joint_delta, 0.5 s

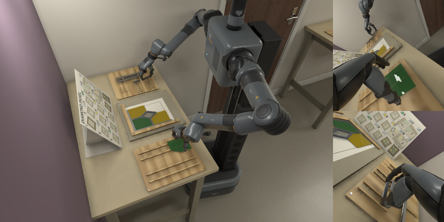R joints -17 70 -20 126 33 -39 29, 444 -309 60, 2 0 -100, 95 32 1, 30, tips 16 13 123, 26 76 125, 6 44 66, -13 42 58. L joints 25 100 -71 139 87 -16 -47, 332 237 52, 10 -1 -99, -20 98 -3, 94, tips 16 9 123, 28 -100 125, 6 -103 125, -13 -40 66. Torso joints 798. Base. Camera 539 942 1061, -12 -67 -73, -98 18 0

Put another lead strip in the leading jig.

R762537304488792511148485t501507499i499493499m500500501r500500501 L500500500500502500498500t500500501i500497499m500500500r500500499 B500500500
